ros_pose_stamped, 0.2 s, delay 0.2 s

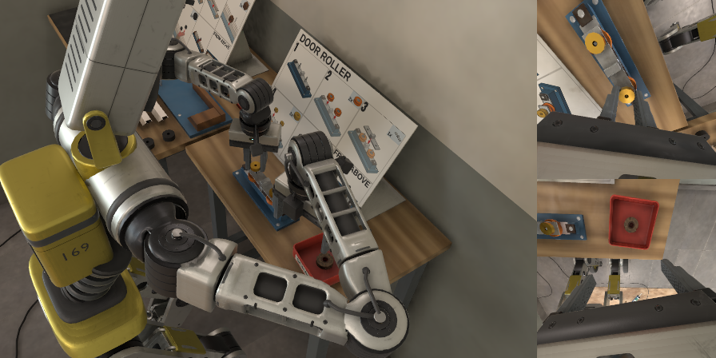R 315 -193 162, -1 0 -100, 22 -98 0, 110. L 378 68 77, 0 0 -100, -71 70 0, 24. Base. Camera -83 -646 970, 38 55 -74, 83 -56 1
right_pose: {position: {x: 0.3150, y: -0.1928, z: 0.1624}, orientation: {x: 0.994, y: 0.111, z: -0.004, w: 0.000}}
right_gripper: {position: 0.1100}
left_pose: {position: {x: 0.3777, y: 0.0682, z: 0.0766}, orientation: {x: -0.386, y: 0.922, z: 0.001, w: 0.001}}
left_gripper: {position: 0.0243}
base: {forward: 0.0000, left: 0.0000, turn_left: 0.000}

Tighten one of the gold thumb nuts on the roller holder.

left_pose: {position: {x: 0.3790, y: 0.0692, z: 0.0754}, orientation: {x: -0.386, y: 0.922, z: 0.001, w: 0.001}}
left_gripper: {position: 0.0184}
